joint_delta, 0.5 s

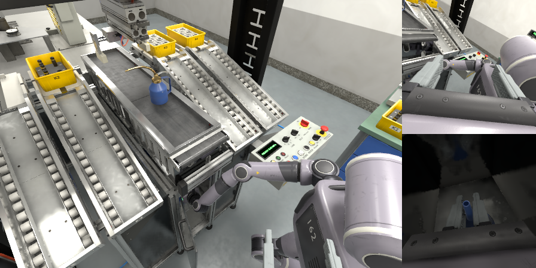R joints 70 15 -135 46 -151 68 136, 621 -390 547, 60 -72 -34, -77 -64 1, 18. L joints 80 31 -19 111 -56 71 6, 294 74 1156, -15 -98 -13, -98 13 17, 94. Torso joints 166. Camera 473 218 1568, 5 -71 -70, -99 -10 2

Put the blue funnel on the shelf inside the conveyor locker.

R430463498297486344457492
